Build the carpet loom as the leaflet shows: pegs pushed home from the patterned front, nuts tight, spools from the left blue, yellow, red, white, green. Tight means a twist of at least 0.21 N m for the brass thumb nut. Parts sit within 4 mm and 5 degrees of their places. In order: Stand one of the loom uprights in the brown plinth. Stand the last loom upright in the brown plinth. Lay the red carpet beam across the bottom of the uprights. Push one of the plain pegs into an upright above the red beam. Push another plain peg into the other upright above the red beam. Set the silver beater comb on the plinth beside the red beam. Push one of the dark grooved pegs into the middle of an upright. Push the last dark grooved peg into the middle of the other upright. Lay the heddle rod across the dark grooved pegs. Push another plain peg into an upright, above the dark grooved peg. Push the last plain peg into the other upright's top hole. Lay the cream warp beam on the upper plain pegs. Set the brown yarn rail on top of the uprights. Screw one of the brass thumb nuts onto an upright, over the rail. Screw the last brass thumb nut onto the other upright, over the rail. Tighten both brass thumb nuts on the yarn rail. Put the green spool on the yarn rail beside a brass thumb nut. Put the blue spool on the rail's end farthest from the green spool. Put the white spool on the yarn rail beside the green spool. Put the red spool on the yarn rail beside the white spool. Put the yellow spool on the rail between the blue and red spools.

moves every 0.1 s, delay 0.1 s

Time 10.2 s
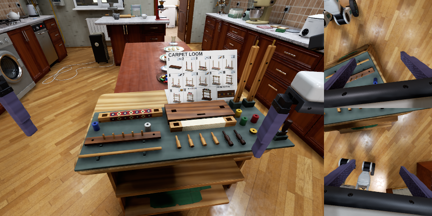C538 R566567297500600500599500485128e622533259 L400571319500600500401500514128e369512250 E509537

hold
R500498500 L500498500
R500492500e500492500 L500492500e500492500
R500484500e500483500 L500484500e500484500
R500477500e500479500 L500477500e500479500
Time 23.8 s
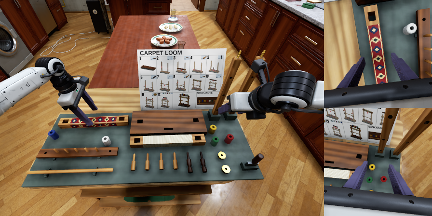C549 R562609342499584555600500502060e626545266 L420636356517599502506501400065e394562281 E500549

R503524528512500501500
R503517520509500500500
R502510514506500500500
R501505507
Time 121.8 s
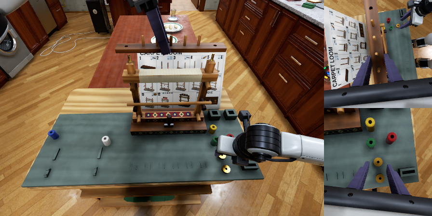C549 R559638312507595530598500478049e623562263 L502556357534594501504500400035e435515299 E500549

R502519505 L502510501
R501517505 L501508500
R501513504 L500507499
R501509503 L500507500
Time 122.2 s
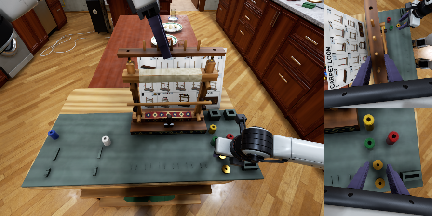C549 R560645314507595530598500478049e622565263 L503560357534594501505499400035e435517300 E500549

hold
R500501500
R500500500500500500468
hold
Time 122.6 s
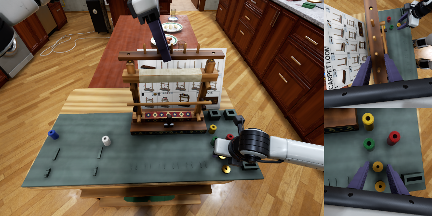C549 R560648315507595530598500478049e621565263 L503562357534594501505499400035e435518300 E500549

R500500500
hold
hold
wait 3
L500505500
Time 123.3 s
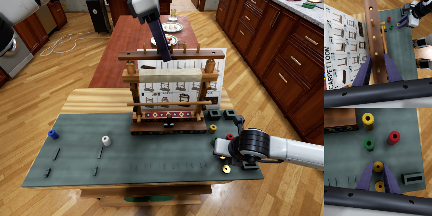C549 R560648315507595530598500478028e621565263 L503562357534594501505499400035e435518300 E500549

L500509500
L499509500
R499498500 L499507500501500500517
R497488500501499500500
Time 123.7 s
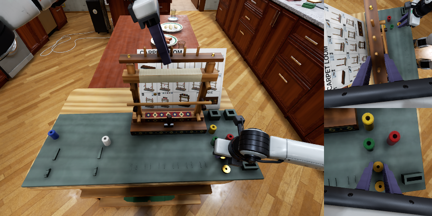C549 R560648315507595530598500478028e621565263 L503564357534594501505499400035e434519300 E500549

R493476501501498500500
R485465502500497501500
R477458504500495502500
R473456505500493501500
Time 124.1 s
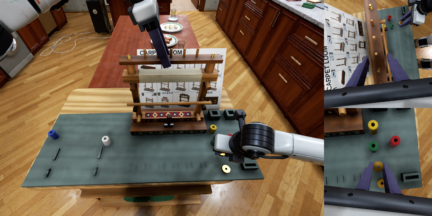C549 R557638315505595531598501481028e621563265 L503565357534594502504500400052e433520301 E500549

R471456506500492501500
R471458507500493501500
R471460507500493501500 L499498500
R470459507500492501500 L496488500
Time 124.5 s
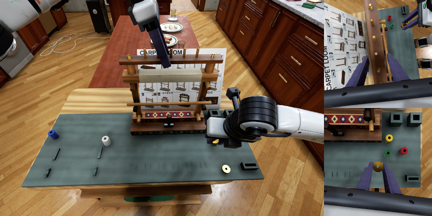C549 R544619318500595532600503491028e616559275 L503565357534594501504500400052e433520300 E500549

R469458507500492501500 L492476500499499500500
R470459507501492501500 L488470499498497501500
R470460507501492500500 L484470499498493502500
R469460508500492500500 L474471499495484504500
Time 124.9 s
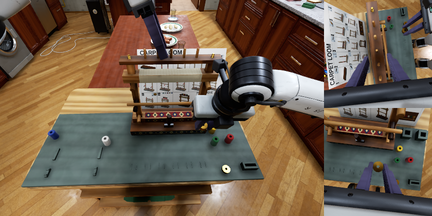C549 R531600321495595532600504504028e607553286 L499557357533594501507498400052e434515299 E500549

R467461510500492500500e472475522 L462474498492474505497
R467461511500492500500e474466519 L453481499491469506507
R466461511501491500500e473465516 L448489500491468507505
R466462513501491500500e471466513 L446495500491467508500
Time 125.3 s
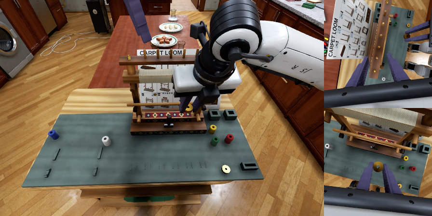C549 R516583325491595531599504516028e594541296 L484546356526597502541490409052e428509297 E500549

R465464516501491500500e470465510 L445498499493467508504
R465466517500491500500 L444501499494467508500
R465467519500492500500 L444502499495467507500
R464469522501491500500 L445501500496467507500
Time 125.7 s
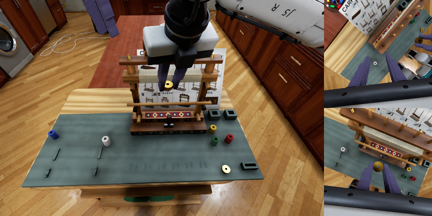C549 R501567331488595529595503530028e580527301 L459545356515599501581488443045e418506293 E500549

R463472525502491499500 L447500500497468508500
R464476529502491499500 L455499500497473507500
R466482532501491500500 L464497500499478505500
R471489532501492500500 L475497500500484504500
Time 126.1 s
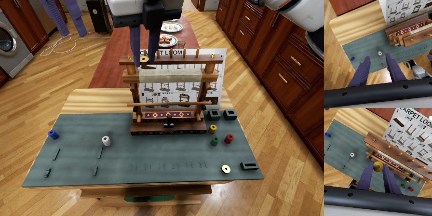C549 R485554342486595527590501543028e561518302 L437545356504600500599496487045e411505290 E500549

R477495529502493499500 L484497500500490503500
R485500523502495500500 L492499500
R492504517501497500500
R497503510 L501500500
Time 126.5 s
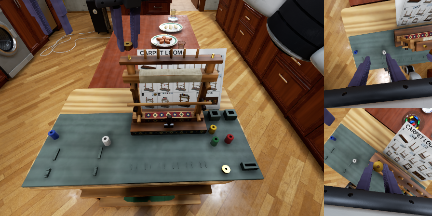C549 R474551353484595526585501552028e545515299 L429544355500600500600500504045e409504289 E500549

L501500500500500500500
hold
hold
R500507500
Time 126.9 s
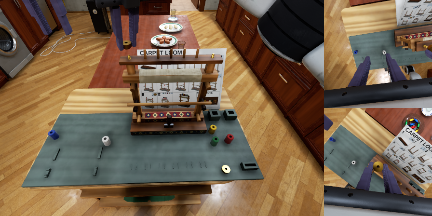C549 R473552356483595526585500553028e542515298 L429544355500600500600500504045e409504289 E500549

R500513500
R500513500
R500511500
R501510500
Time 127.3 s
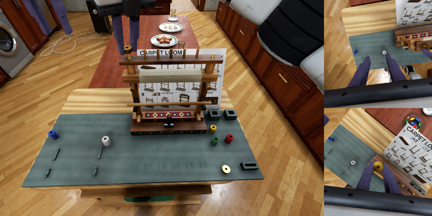C549 R473556356483595526585500553028e544517299 L429544355500600500600500504045e408504289 E500549

R501508500
R500505500
hold
hold
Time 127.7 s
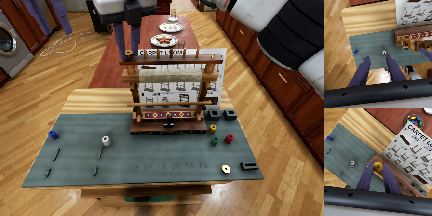C549 R473560356483595526585500553027e545519300 L429544355500600500600500504045e408504289 E500549

R500501500500500500514 L500500500
R500501500499500500510
hold
hold
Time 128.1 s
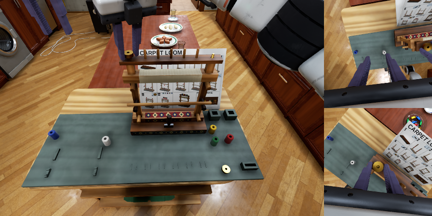C549 R473560356484595526585500553041e545519300 L429544355500600500600500504045e408504289 E500549

R501494498
R503483494
R507479486499501500500
R512482475498503500500
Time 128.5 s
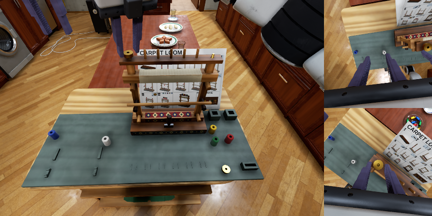C549 R474555354483595525585501553037e545517300 L429544355500600500600500504045e408504289 E500549

R520492469497505500504 L508501500
R528504467496505500500 L523503501
R534516468496505500503 L539503501e518496506
R537525471495505500500 L550502500
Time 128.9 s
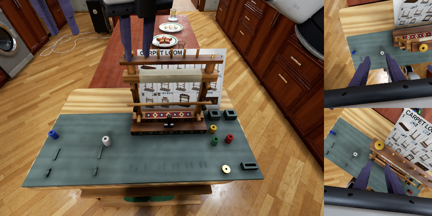C549 R484554340485596523588503547040e558517301 L436544356500600500600500504045e410504290 E500549

R537530474495506500500 L554501499
R536534476495506499500 L554503501
R535536478495505499500 L551506501
R534538480495505499503 L546509501
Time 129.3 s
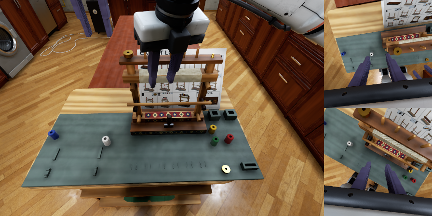C549 R500567329487597519592505539040e576525301 L459545356500600500600500504045e423503293 E500549

R533538481495506499504 L536510500
R532538482495506499500 L523510499
R531539484496505499506 L512508500
R530540485496505498500 L505504500
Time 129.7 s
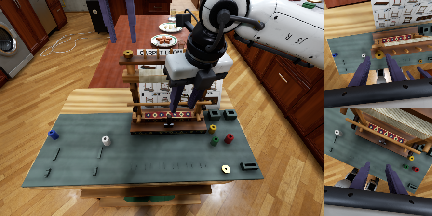C549 R515584321489598514595506531047e591536297 L473550356500600500600500504045e433505296 E500549

R531540486496506498500
R531540486496506499500e527515481
R531541486496506498503
R531540486497505498500
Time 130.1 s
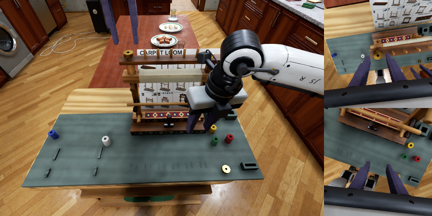C549 R529602315492599509597506522050e604544289 L474550356500600500600500504045e434505296 E500549

R531540486497505498500
R532540486497506498500
R532539485497506498500
R534539485497505498500
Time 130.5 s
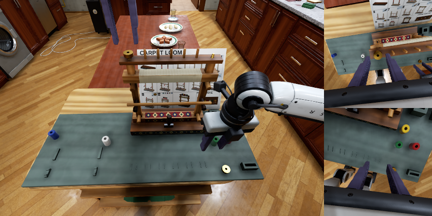C549 R543620309496600505599504513049e614551279 L473550356500600500600500504045e434505296 E500549

R533536486497505498500
R531530488497505498500
R525523490498503498500
R517516493499502498500
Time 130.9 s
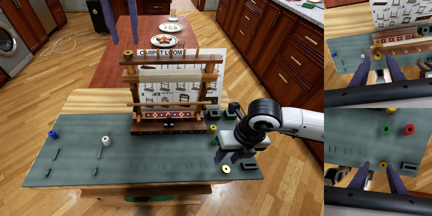C549 R557635303499600501600501506049e622554269 L473550356500600500600500504045e434505296 E500549

R509509496
R504504498
hold
hold
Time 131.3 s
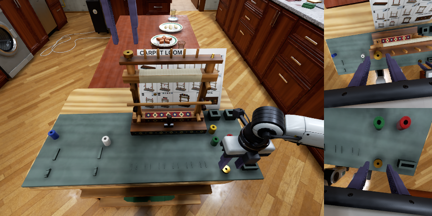C549 R560638302500600500600500504049e624555265 L473550356500600500600500504045e434505296 E500549

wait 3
R499499501
hold
R500500500500501500500
R500500500
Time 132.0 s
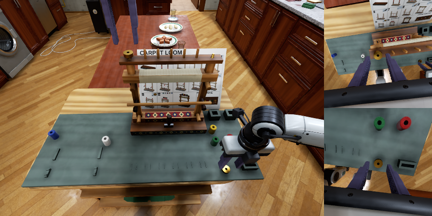C549 R560638302500600500600500504049e624555266 L473550356500600500600500504045e434505296 E500549

hold
R500501500 L500501500
R500509499 L500509500
R500517498 L500518500
R500519499 L500520501
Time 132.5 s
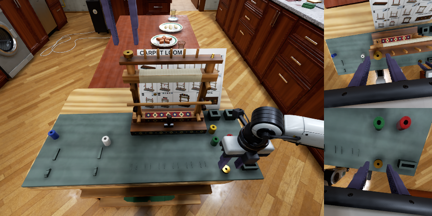C549 R560640302500600501600500504049e624555266 L474552356500600500600500504045e433506296 E500549

R500517500 L500517500
R500515499 L500513500
R501511500 L499509499
R500505500 L499505499
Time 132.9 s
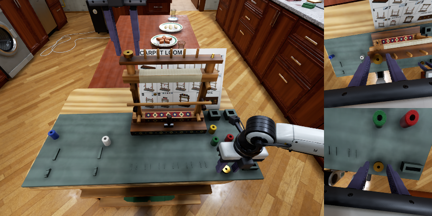C549 R560647301500600500600500504049e623558266 L474559356500600500600500504045e430509297 E500549

L500502500
R500500500
R500500500500500500475 L500500500499500500480
hold
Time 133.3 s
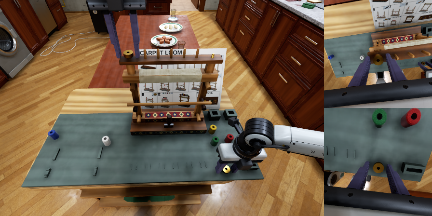C549 R560649301500600500600500504049e623559266 L473561356500600500600500504045e429510297 E500549

L501500500500500500500
hold
hold
hold
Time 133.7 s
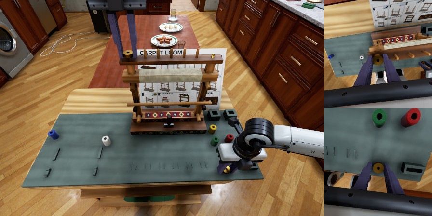C549 R560649301500600500600500504029e623559266 L473561356500600500600500504029e429510297 E500549

hold
hold
R500488502500502500500 L500500500500522500500
R499475505500505501500 L500500500500545500500
R498466508499511501500 L500500500500553500500
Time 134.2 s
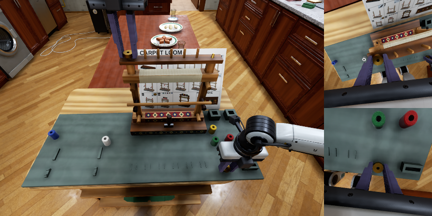C549 R560645302500600501600500501029e623558266 L473561356500600499598500481029e430510297 E500549

R496461511498516501500 L500500500500553500500
R494458512498517502500 L500500500500553500500
R492458513498517502500e497486510 L500500500500553500500
R491457514498518501500e494485514 L500500500500553500500
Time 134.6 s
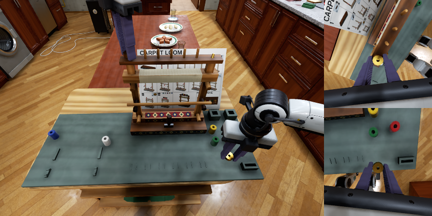C549 R558628307497600499598503478029e623553267 L473561356500600500553500415029e430511298 E500549

R490455515498518500500e492486516 L500500500500553499500
R489456517498518500500e490488517 L500500500500553499500
R488458518499518500500e488488518 L500500500500553500500
R489459518499518500500e487486518 L500500500500553500500
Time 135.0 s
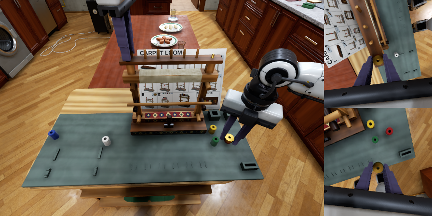C549 R553608314496600497587502452029e620547274 L474561356500600500475500403029e429512298 E500549

R491459518499518500500e488484516 L500499500500553500500
R491459519499518500500 L500500500500553500500
R490460520499517499500 L501500500500552500500
R489461521499517499500e480476518 L501500500500553500500
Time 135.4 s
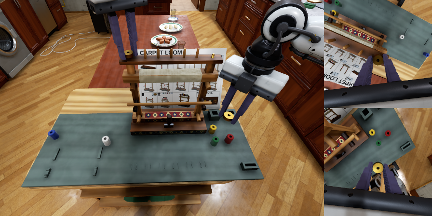C549 R549590322495600497571501429029e614540282 L474561356500600500413500451029e429513298 E500549

R489461521500518499500e483464513 L501500500500553500500
R491461522501518499500e483461510 L500500500500553500500
R493462524501518499500e481462508 L500500500500549500515
R493464527500518499500e476466509 L500500500500530500509
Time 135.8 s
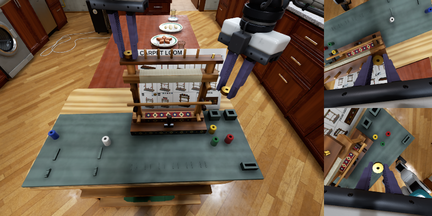C549 R545572332496600497549499413029e605526288 L474561356500600500404500529029e430514299 E500549

R493465530501518498500e472468509 L500500500500511500500
R493467533501517498500e468473509
R493470535502517498500e464479510
R494475534502516498500
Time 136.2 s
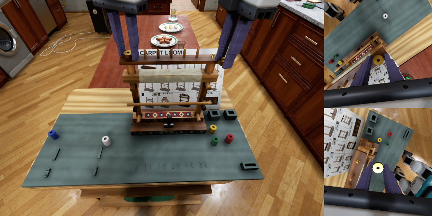C549 R541557346498600497523498403029e593512292 L474561356500600500411500546038e430514299 E500549

R495480531502513498500
R496487524502509498500
R497493516502506498500
R499497508501503499500
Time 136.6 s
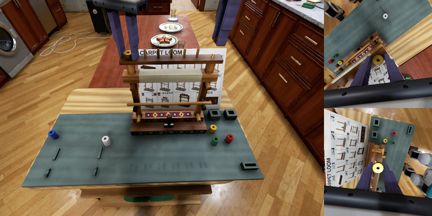C549 R539549357500600499505499400029e576507296 L474561356500600500411500546038e430514299 E500549

hold
hold
hold
hold
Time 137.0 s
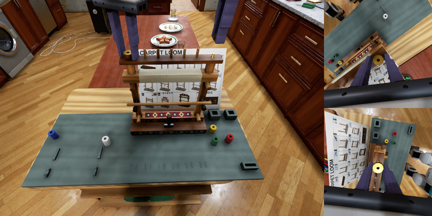C549 R539548358501600500504500400029e573506297 L474561356500600500411500546038e430514299 E500549

R499508500
R499515500
R500516500
R500512500
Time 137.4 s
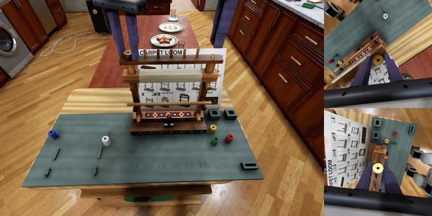C549 R539553358501600500504500400029e575508297 L474561356500600500411500546038e430514299 E500549

R500509500
R500508499
R500508499
R500507500
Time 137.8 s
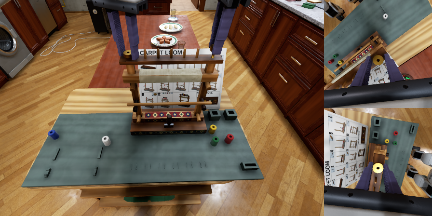C549 R539557358501600500504500400029e577510297 L474561356500600500411500546038e430514299 E500549

R500507500
R500507500
hold
hold
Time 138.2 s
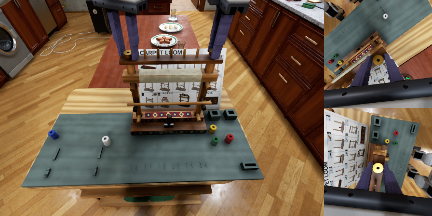C549 R539560358501600500504500400029e578512297 L474561356500600500411500546038e430514299 E500549

hold
R500500499500524500500 L500500500500475500500
R500500499500548500500 L500500500500450500500
R500500500500555500500 L500500500500443500500
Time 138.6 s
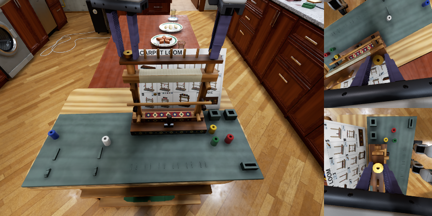C549 R539560358501600500478500402029e579512297 L474561356500600500402500521038e430514299 E500549

R500500500500555500500 L500500500500442500500
R500500500500556500500 L500500500500441500500
R500500500500556500500 L500500500500442500500
R500500500500556500500 L500500500501442500500e497496498
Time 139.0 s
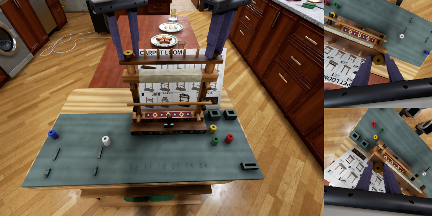C549 R539560358500600500412500452029e579511297 L474561356500600500422500437038e430513299 E500549

R499500500500556500500 L501500500501442500500
R499500500500556500500 L500500500500442499500
R499500500500556500500e498494499 L500500500500442499500
R500500500500556500500 L499500500500442500500
